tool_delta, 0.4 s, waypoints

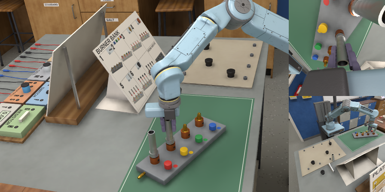R 5 751 1028, 0 100 0, -100 0 9, 21. Base. Camera 860, -6 52 85, 99 11 0

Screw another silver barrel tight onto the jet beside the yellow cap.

R502499501500500537491
